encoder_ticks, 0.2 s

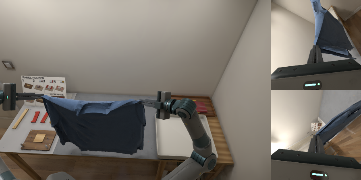R joints 90 56 -25 109 -73 88 -48, 540 -264 652, 53 70 -47, -67 1 -74, 4. L joints 88 55 -22 106 -73 92 -51, 545 279 655, 52 -71 -47, -67 1 -74, 2. Torso joints 736. Base. Camera -80 -245 1349, 71 2 -70, 5 -100 2
3067,2686,1761,3283,1216,3054,1501,4,3050,2669,1801,3249,1215,3093,1467,2,736,0,0,2048

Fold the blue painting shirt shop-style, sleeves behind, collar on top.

3066,2686,1762,3284,1216,3053,1501,0,3049,2670,1802,3250,1215,3093,1467,1,736,0,0,2048
